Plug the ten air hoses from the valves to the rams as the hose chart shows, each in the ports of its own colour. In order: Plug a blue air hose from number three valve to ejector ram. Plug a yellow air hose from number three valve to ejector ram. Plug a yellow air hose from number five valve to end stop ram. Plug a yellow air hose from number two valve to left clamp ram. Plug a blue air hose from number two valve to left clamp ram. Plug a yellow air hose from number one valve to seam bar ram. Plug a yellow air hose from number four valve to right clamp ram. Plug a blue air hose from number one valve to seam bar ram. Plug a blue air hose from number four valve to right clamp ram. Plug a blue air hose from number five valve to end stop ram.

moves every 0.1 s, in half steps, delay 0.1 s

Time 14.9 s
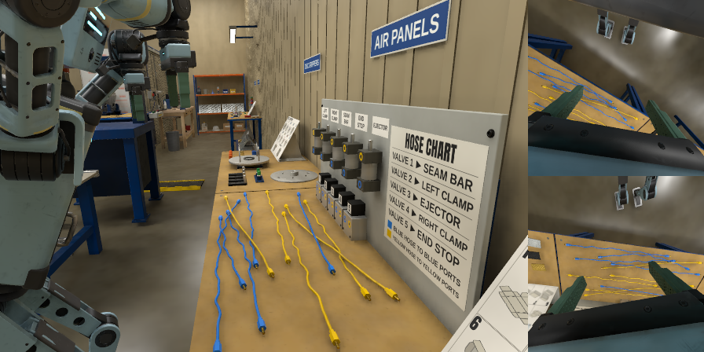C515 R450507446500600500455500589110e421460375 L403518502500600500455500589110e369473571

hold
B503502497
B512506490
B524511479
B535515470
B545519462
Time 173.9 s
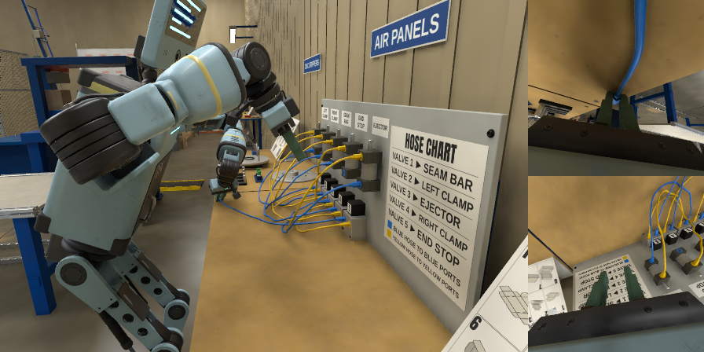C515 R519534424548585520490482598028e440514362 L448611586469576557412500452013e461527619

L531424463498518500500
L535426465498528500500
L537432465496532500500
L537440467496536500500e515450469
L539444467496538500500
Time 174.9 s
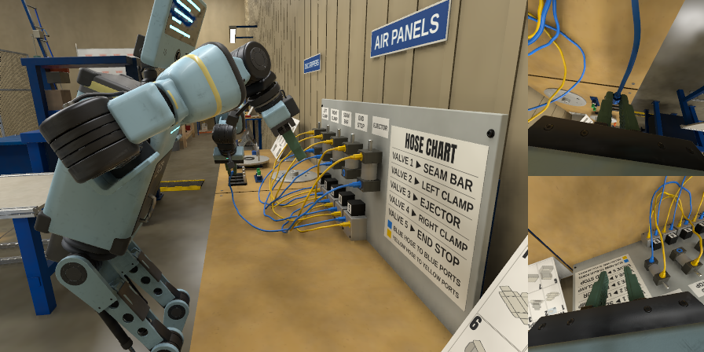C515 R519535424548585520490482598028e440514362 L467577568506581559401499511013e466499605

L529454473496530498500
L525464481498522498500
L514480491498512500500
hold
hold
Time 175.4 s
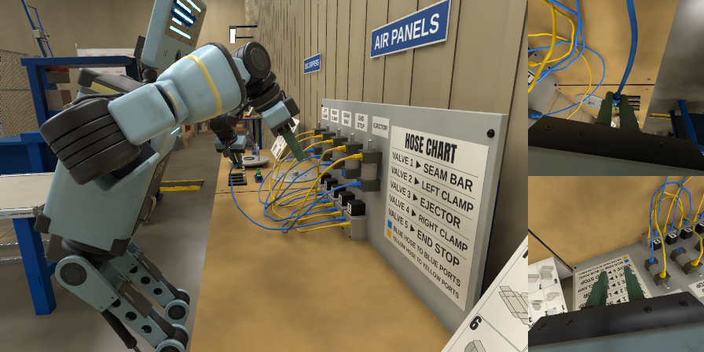C515 R519534424549585520490482598028e440514362 L472569563516582555404500528013e463493604

hold
B500498500
B500493500
L500500498 B500487500
B500480500
B499474500
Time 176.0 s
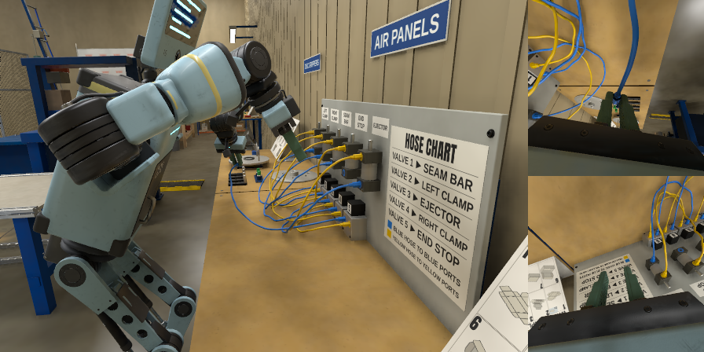C515 R519534420549585520490482598028e441514357 L473569560516582555404500528013e464493599

B499470500
B500467500
B500466500
B500467500
B500470500
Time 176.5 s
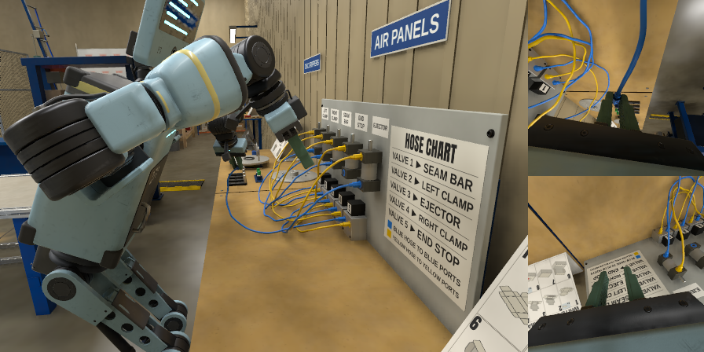C515 R521534403548585520490482598028e443514340 L475569543516582555404500528013e466493582

B500474500
B500479500
B500485500
B500492500
hold
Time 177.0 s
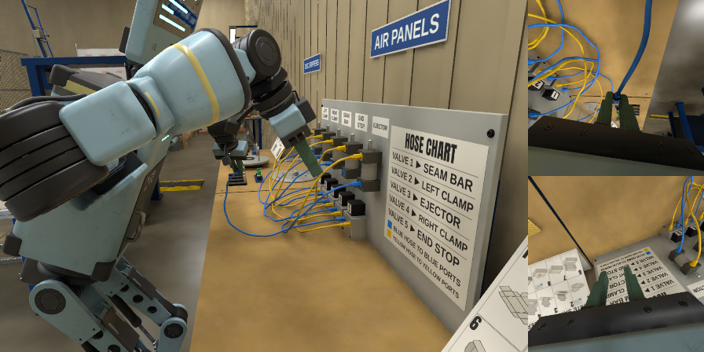C515 R523535391548585520490482598028e444514330 L476569531516582555404500528013e467493571

R500498504
hold
hold
hold
hold
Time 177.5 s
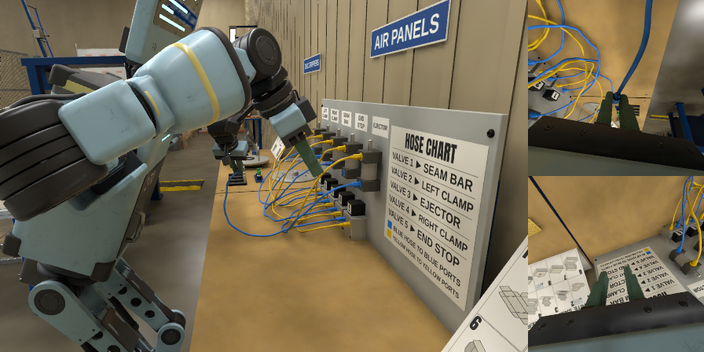C515 R523534391549585520490482598028e444514330 L476569531516582555404500528013e467493572

hold
hold
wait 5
L503494466504506502500
L511486432508514506500e527472415
L519480417514522509500e524458389
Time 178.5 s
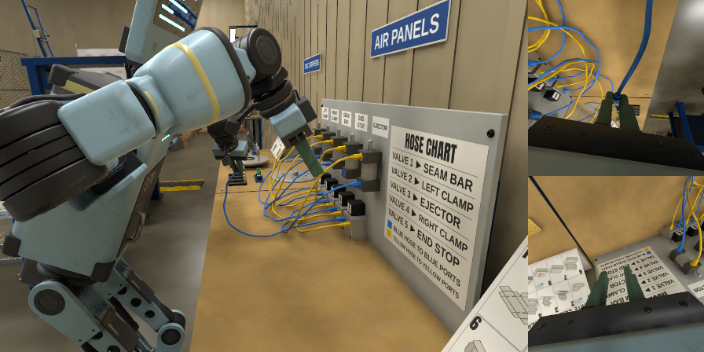C515 R522534392549585520490482598028e444514330 L476568526517581556405498531013e470491563

L525476419516526511500e520474397
L531478431516528511500e511480412
L536482447516530513500e499474422
L538482457518530511500e497480434
L537482461518530511500e500492448
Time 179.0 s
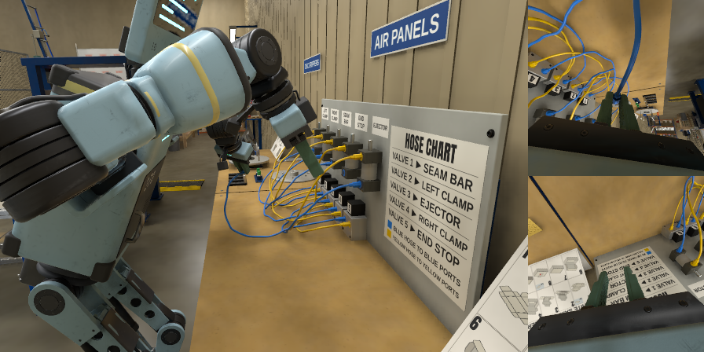C515 R523534391548585520490482598028e444514330 L484563508524574563417482552013e472484539

L539486469518530511500
L539486475518528511500
L541490478518528511500
L543490480518530511500
L547492484518530511500
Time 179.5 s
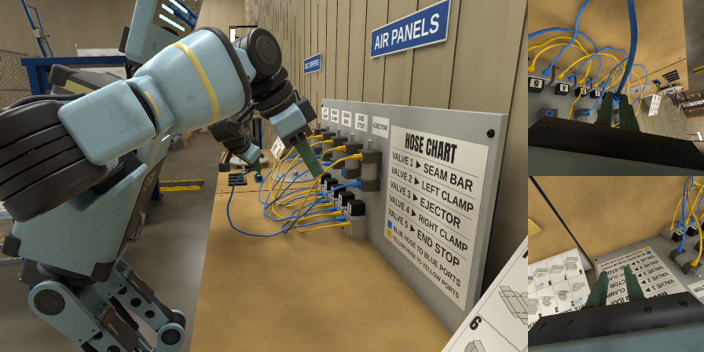C515 R523534391549585520490482598028e444514330 L495559500534566567436464568013e473485530

L550494488518530511500
L556496492518530513500
L560498494518530513500
L566504500518530511500
L574510505516530511500
